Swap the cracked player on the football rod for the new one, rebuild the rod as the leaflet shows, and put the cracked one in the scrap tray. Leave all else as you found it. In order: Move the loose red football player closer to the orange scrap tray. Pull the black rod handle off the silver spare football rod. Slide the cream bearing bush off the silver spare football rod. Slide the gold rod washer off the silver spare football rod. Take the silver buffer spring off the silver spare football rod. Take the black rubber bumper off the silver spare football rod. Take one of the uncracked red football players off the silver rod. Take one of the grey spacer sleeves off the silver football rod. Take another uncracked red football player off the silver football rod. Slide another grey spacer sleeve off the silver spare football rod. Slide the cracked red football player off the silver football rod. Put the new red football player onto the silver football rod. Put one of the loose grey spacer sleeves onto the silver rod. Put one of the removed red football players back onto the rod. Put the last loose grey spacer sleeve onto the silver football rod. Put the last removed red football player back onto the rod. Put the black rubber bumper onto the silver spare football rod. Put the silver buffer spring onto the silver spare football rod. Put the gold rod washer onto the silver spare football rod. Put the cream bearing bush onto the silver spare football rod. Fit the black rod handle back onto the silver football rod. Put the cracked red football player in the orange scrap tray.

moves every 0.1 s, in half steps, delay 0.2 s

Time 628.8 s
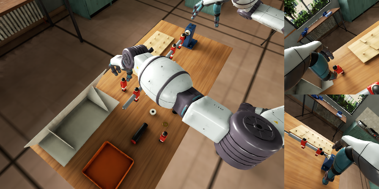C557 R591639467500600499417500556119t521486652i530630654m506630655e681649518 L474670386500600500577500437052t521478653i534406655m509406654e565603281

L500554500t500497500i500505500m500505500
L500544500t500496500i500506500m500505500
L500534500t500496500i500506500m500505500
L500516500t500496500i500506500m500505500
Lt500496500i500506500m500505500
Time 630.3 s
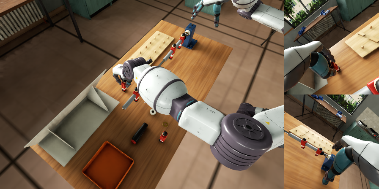C557 R591639467500600499417500556119t521486652i530630654m506630655e681649518 L474685386501600500577500436021t521467654i534426655m509426655e563607281

L500498500t503476493i498514495m499511495
L500486500
L500470500i497514495
L500452500
L500440500
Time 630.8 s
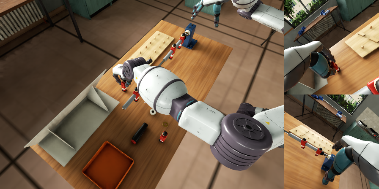C557 R591639467500600499417500556119t521486652i530630654m506630655e681650518 L474684386501600500577499436018t521465653i535427655m509426654e563607281

L501428498
L500420494e507484492
L500410489
L498402482
L497388475500498500500
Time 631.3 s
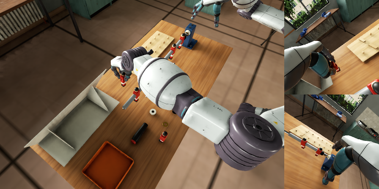C557 R591639467500600499417500556119t521486652i530630654m506630655e681649518 L474668386500600500577500436018t521465653i534426655m508426654e565602280

L498378467
L498370461500498500500
L495370453
L493380446499498502500
L494396439497496501500e517478485
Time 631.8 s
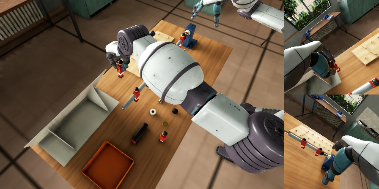C557 R591639467500600499417500556119t521486652i530630654m506630655e681650518 L474639379500600501578500437018t521465653i534426655m508426654e569594277

L493430435498496499500
L492464432498496499500
L490496416500496500500
L488512405500496500500
L489528408500496500500
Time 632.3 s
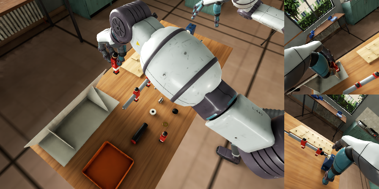C557 R591639467499600499417500556119t521486652i530630654m506630655e681649518 L472617363500600500579500439018t521465653i534426655m508426654e573590272

L492540424498496499500
L493572437498496499500
L492602443
L492626445501498498500
L492630450501498498500e514564458
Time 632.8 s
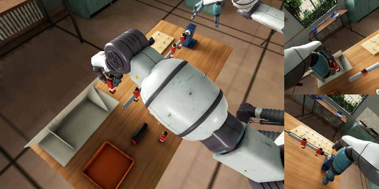C557 R591639467499600499417500556119t521486652i530630654m506630655e681649518 L469626342499600500581501442018t521465653i534426655m508426654e577598259

L494632455500496500500
L496628462
L500608474
L504586484
L513556505
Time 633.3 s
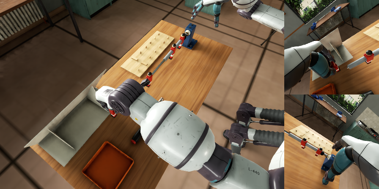C557 R591639467500600499417500556119t521486652i530630654m506630655e681649518 L468659330500600500583500444018t521465653i534426655m508426654e581612249

L521532523
L524510533
L519502529
L510498517
hold
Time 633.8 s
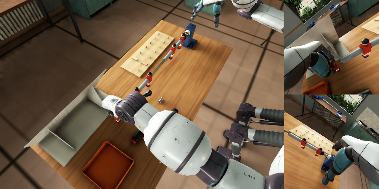C557 R591639467500600499417500556119t521486652i530630654m506630655e681649518 L471672332500600500583500444018t521465653i534426655m508426654e582616247

hold
hold
L502500501
L503500503501498498500
L504500506
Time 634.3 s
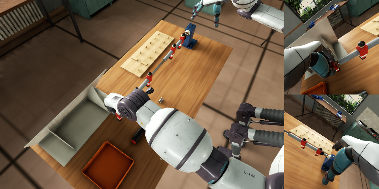C557 R591639467500600499417500556119t521486652i530630654m506630655e681649518 L473672334500600500583500444018t521465653i534426655m508426654e582616247

L505498509
L506500511
L508500512
L509500510
L507498509
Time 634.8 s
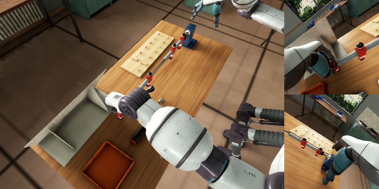C557 R591639467500600499417500556119t521486652i530630654m506630655e681649518 L474672336501600500583500445018t521465653i534426655m508426654e582615247

L505500509
L503500508
hold
hold
hold
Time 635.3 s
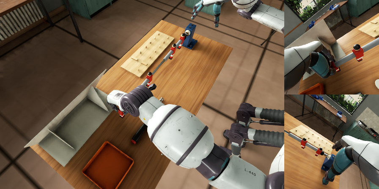C557 R591639467500600499417500556119t521486652i530630654m506630655e681649518 L475672338501600500583500445018t520465653i534427655m508426654e582615247

L508500512
L519500527
L534500550
L544500567e491494512
L553500579e490492513
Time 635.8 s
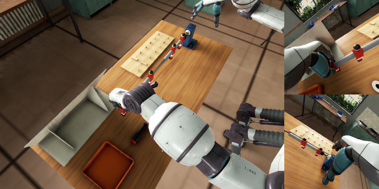C557 R591639467500600500417500556119t521486652i530630654m506630655e681649518 L478672342501600500583500445018t520465653i534427655m508426654e582615248

L552502581e486490520
L553500579
L550500576
L539500559
L525502540
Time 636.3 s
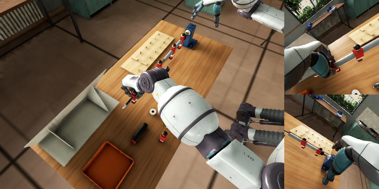C557 R591639467500600500417500556119t521486652i530630654m506630655e681649518 L491672361500600500583500445018t520465653i534427655m508426654e579612252

L512502520
hold
L500500500
Lt505476493i498515495
Lt504482495i498511496m500508496
Lt501494499i499504499m500503499
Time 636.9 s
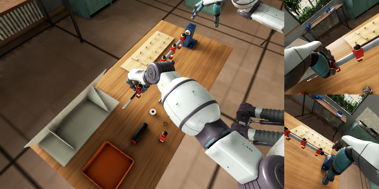C557 R591639467500600500417500556119t521486652i530630654m506630655e681649518 L496672368500600500583500445018t520465653i534427655m508426654e577609255

L501502503t499500500i499500500m499500500
Lt499500500i500499500m500499500
L501502503t500500499i500499500m500499500
L501500503t501500500i500499500m500499500
L501498503t501502500i500497500m500497500
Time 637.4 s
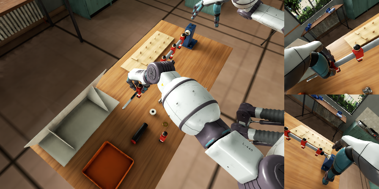C557 R591639467500600499417500556119t521486652i530630654m506630655e681649518 L496672369500600500583500444022t520467653i534425655m508425655e577609255

L501488503t501504500i500493499m500493499
L502472501i500492499m500494500
L500448500t501501500i500495500
L500428500t501498500i500498500
L500418500t501497500m501499500
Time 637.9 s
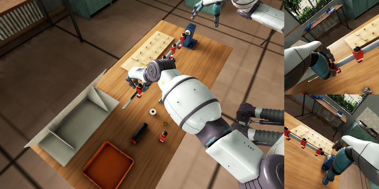C557 R591639467500600499417500556119t521486652i530630654m506630655e681649518 L496668369500600500583500444033t521471653i534418654m508418654e577608255

L502420501t500497500e504482501
L502438501t500498500
L500460500
L498480499t500499500
hold
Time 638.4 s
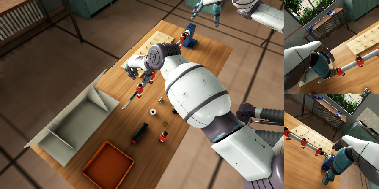C557 R591639467500600499417500556119t521486652i530630654m506630655e681649518 L497651369500600501583500444030t521468653i534417654m509417655e578604256

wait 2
Lt500501501i500498501m500501499
Lt499511502i498486503m499510493
Lt500526503i497470503m498523473
Lt500539499i492466499m498524456
Lt501531497i491471495m498514455
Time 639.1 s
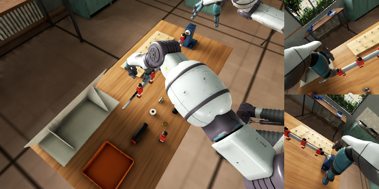C557 R591639467500600499417500556119t521486652i530630654m506630655e681649518 L496649369500600500583500445037t521474655i533407657m509424649e578603256

Lt500521496i492482495m501505470
Li495491497m502501486
Lm501501493
hold
hold
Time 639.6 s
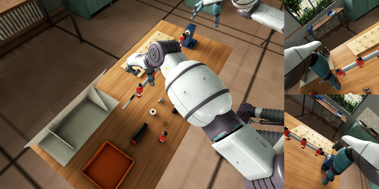C557 R591639467500600499417500556119t521486652i530630654m506630655e681649518 L496649369500600500583500445085t521513652i522370653m508445595e578603256

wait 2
L508500497t500493501i500510502
L516500493t500489501i500514502
L519500490t500488501i500514501
L520500488t500489500i500511500
L529502488t500489500i500510500
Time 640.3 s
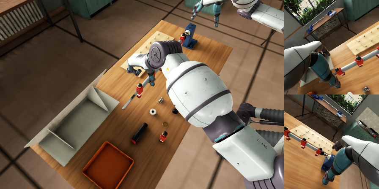C557 R591639467500600499417500556119t521486652i530630654m506630655e681649518 L498649369500600500583500444073t521507653i522380655m508445593e579603255

L537504482t500489500i500510497
L548508476t500491498i500510491
L556512473t501490491i502510486
L559520472t502489484i503509485
L560526472t502491483i502508490
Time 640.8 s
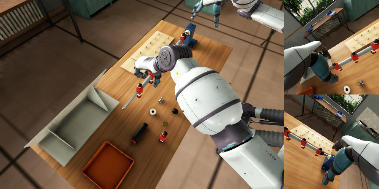C557 R591639467500600499417500556119t521486652i530630654m506630655e681649518 L506650365500600501583500445046t521489653i522399651m508445593e583607249

L558532473t501493489i501503495
L555534475t500495495i500503499
L551538475i500503500
L551542475
L548546476
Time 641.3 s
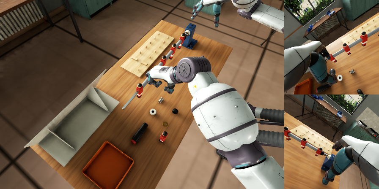C557 R591639467500600499417500556119t521486652i530630654m506630655e681649518 L521656357500600501583501445026t524474634i525410635m508445593e590618238

L546550477
L542552480t501497499i501503499m500500499
L542554480t501498500i500501500m500500501
L540556481i500501500m500501500
L537558482i500499500m500500501
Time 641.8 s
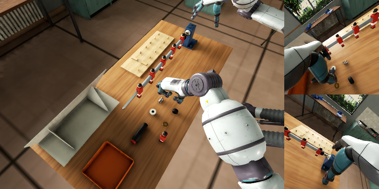C557 R591639467500600499417500556119t521486652i530630654m506630655e681649518 L533668351500600501583500445023t524473633i525413635m508445592e598630230

L534558484i500499500e532534478
L531558487
L523554490
L514548493
L509540495
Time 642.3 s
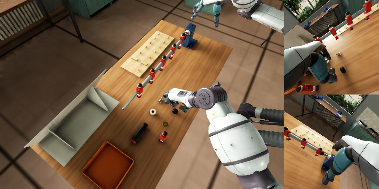C557 R591639467500600499417500556119t521486652i530630654m506630655e681649518 L543683347500600501583500444021t524471633i525413635m508446593e606640225

L505532498
L503522499
L500514500
hold
hold
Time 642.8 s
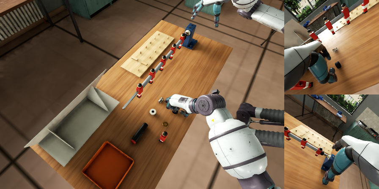C557 R591639467500600499417500556119t521486652i530630654m506630655e681649518 L545692346501600501583500444021t524471633i525413635m508446593e609643223

hold
L503506510
L505516519
L507534520
L505546515499502502500
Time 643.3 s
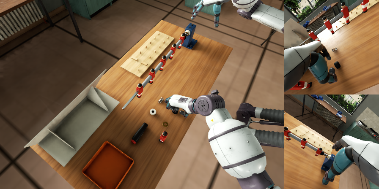C557 R591639467500600500417500556119t521486652i530630654m506630655e681649518 L546694347500600501583500444021t524471633i525413635m508446593e609643223

L504546506
L499536502500500500500
L498520499
hold
hold
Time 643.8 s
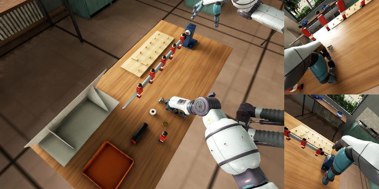C557 R591639467500600500417500556119t521486652i530630654m506630655e681649518 L546704349500600500583500444021t524471633i525413635m508446593e605640225

hold
Lt499497500i500503500
Lt500495500i501505500
hold
Lt500497500i500505500
Lt500498500i500505500
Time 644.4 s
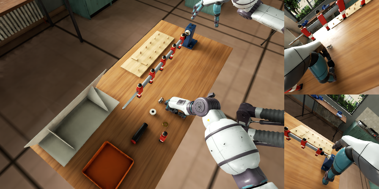C557 R591639467500600499417500556119t521486652i530630654m506630655e681649518 L546704349500600500583500444016t524468633i526417635m508446593e605640225

Lt499500500i499500500
Lt500501499i500501499m500500499
Lt501498498i501504498m500501496
Lt501495498i501506498
Li501505498m500500496
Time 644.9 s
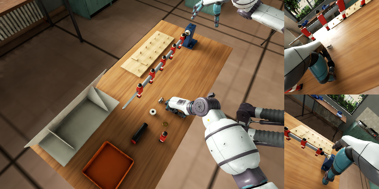C557 R591639467500600499417500556119t521486652i530630654m506630655e681649518 L546704349500600500583500444013t524467633i526420635m508446592e605640225

Lt500494499i501507498m500500496
Lm500500496
Lt500494498m500500496
Lm500500496
hold
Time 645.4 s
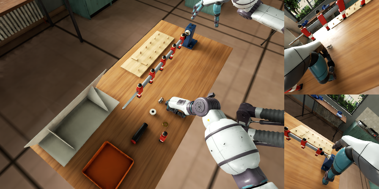C557 R591639467500600499417500556119t521486652i530630654m506630655e681649518 L546704349500600500583500444011t524465633i526421635m508446586e605640225

L502492501m501500496
L502480501
L498462499
L494446498m500498498
L482434491
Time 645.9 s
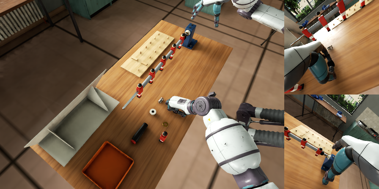C557 R591639467500600499417500556119t521486652i530630654m506630655e681649518 L546701349500600500583500444011t524465633i526421635m509446580e606640225

L462430481
L436430466
L411436454
L395444445
L387448444
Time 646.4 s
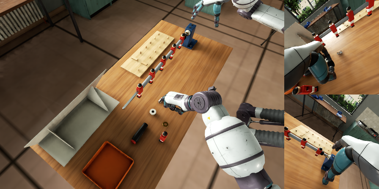C557 R591639467499600499417500556119t521486652i530630654m506630655e681649518 L537684345500600500583500444012t524465633i526421635m509444578e606641225

L381454448
L377460453
L374472459
L370484464
L368498474e449442542
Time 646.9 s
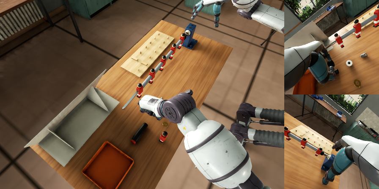C557 R591639467499600500417500556119t521486652i530630654m506630655e681649518 L506673331501600500583499444012t524465633i526421635m509444578e601634228

L371512483
L389522493
L413522502
L451520515
L486514531
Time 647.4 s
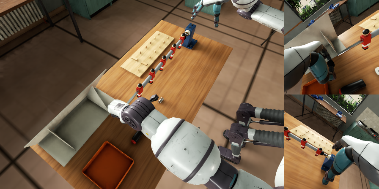C557 R591639467500600500417500556119t521486652i530630654m506630655e681650518 L475674326502600500583498444012t524465633i526421635m509444578e587619241

L508510535
L517504533
L515502523501500503500
L508500512
hold
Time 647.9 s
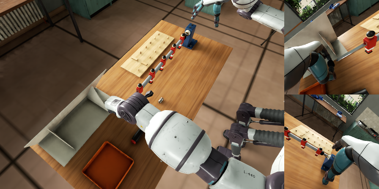C557 R591639467500600499417500556119t521486652i530630654m506630655e681650518 L473676333500600500583499444012t524465633i526421635m509444578e582615247

L500500500
hold
L501500503
L504500506
L505500509
L507500509
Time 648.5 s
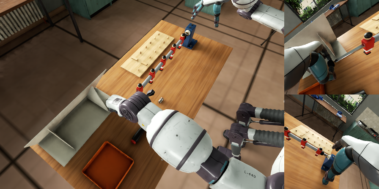C557 R591639467500600499417500556119t521486652i530630654m506630655e681650518 L474677335500600500583500444012t524465633i526421635m509444578e583615246

L507500509
L507500509
L506500511
L506500511
L506500511
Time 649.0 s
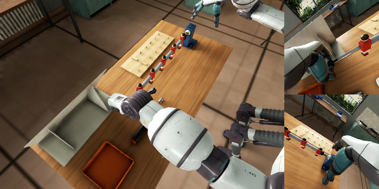C557 R591639467500600499417500556119t521486652i530630654m506630655e681650518 L476677337500600500583500444012t524465633i526421635m509444578e583615247

L507498509t502495499i501507497
L507498509e497504501
L506500511e497506501
L508500512
L508500512
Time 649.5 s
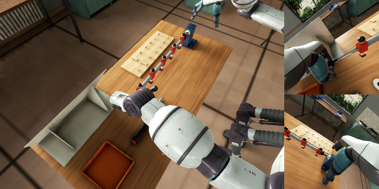C557 R591639467500600500417500556119t521486652i530630654m506630655e681650518 L477676339500600500583500444012t525465633i526421635m509444578e582615247

L507500509
L507498509
L505498509
hold
hold
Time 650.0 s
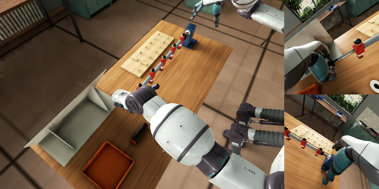C557 R591639467500600499417500556119t521486652i530630654m506630655e681649518 L479677342500600500583500444012t525465633i526421635m509444578e582615247

hold
Lt500497499i500504499
L501500503t501500500i500501500
L503500503t500501500i500499500
L503498503
L501486503t500501499i500499499
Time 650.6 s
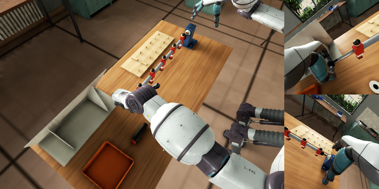C557 R591639467500600499417500556119t521486652i530630654m506630655e681649518 L479676343500600500583500444013t525466634i526421636m509444578e582615247

L500468500t500502500
L504446500t500506501i499495499m500500501
L513436501t500504500i499494500m500501506
L532450502t500501499m500500507
L554474504m499500507
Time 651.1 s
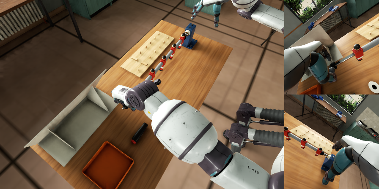C557 R591639467500600499417500556119t521486652i530630654m506630655e681649518 L480669343500600501583501444020t525471634i526417635m509444579e582613247

L583498507m499500507
L606510514m500501506
L622522524499500497500m500501505
L623528538
L612540555
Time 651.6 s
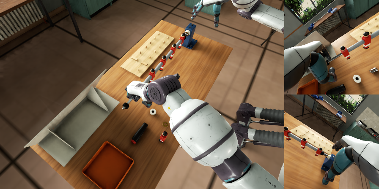C557 R591639467500600499417500556119t521486652i530630654m506630655e681649518 L499665345499600501583501444020t525470633i525413635m509445591e589618239

L594550567
L566562567
L542572557e476486523
L523586539e475500525
L513596522e483508517
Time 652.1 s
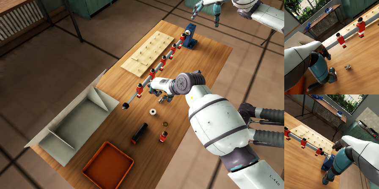C557 R591639467500600499417500556119t521486652i530630654m506630655e681649518 L523677360500600500583500444020t525470633i525413635m508446593e590621237

L504580510e490502509
L501552503e493506508
L500522500e499502502
Le500504500
hold
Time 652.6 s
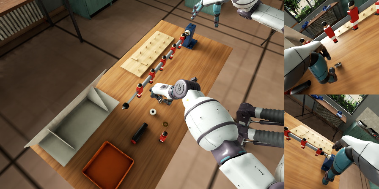C557 R591639467500600500417500556119t521486652i530630654m506630655e681649518 L526695364501600500583499444020t525470633i525413635m508446593e586621242

hold
Lt499498500i500501500
Lt500499500i500501500
Lt500498500i500502500m500500499
Lt500499500i500501500m500500501
Lt500501500
Lt500498499i500503499m500500499
Lt500499500i500501500m500500499
Lt500500501
